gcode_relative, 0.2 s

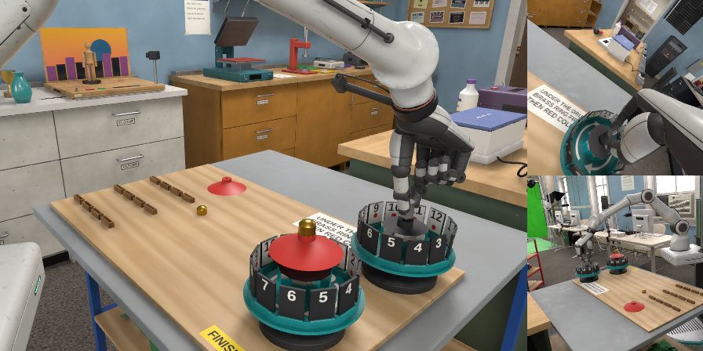R 810 78 165, -2 0 -100, 91 42 -2, 8, tips 20 46 177, 22 86 178, 10 63 98, -14 59 88, -31 58 79. Base. Camera 335 -515 465, 29 89 -34, 95 -31 2

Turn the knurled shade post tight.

G91 G1 X0.0 Y0.0 Z0.0 A0.0 B0.0 C0.0 S13.6
M100 (thumb) -1.5 -4.0 0.1
M100 (index) 0.1 4.1 0.0
